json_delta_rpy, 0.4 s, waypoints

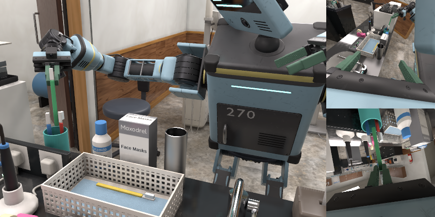R 385 -581 264, 73 55 -42, -60 80 -1, 11. L 335 52 361, 22 -85 -49, -98 -20 -9, 110. Camera 1055 13 493, -88 -32 -35, -35 94 2

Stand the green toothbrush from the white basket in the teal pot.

{"right": {"position": {"x": 5.2, "y": 3.9, "z": -85.0}, "rotation": {"roll": 0.3, "pitch": -0.4, "yaw": 0.1}, "grip": 0.00}, "left": {"position": {"x": 0.5, "y": 0.1, "z": -0.1}}}
